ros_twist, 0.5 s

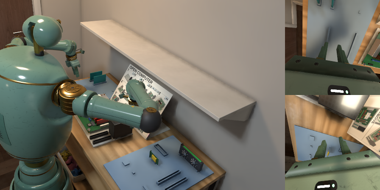R 385 -311 159, 3 -5 -100, 95 31 1, 41. L 485 315 146, 20 -4 -98, -23 -97 0, 29. Base. Camera -404 -942 964, 68 51 -53, 66 -75 11

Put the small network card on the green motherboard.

right_twist: {linear: {x: -0.007, y: -0.162, z: -0.053}, angular: {x: 0.07, y: 0.02, z: -0.59}}
right_gripper: {position: 0.029}
left_twist: {linear: {x: 0.000, y: 0.000, z: 0.000}, angular: {x: 0.00, y: 0.00, z: 0.00}}
left_gripper: {position: 0.029}
cmd_vel: {linear: {x: 0.000, y: 0.000}, angular: {z: 0.000}}
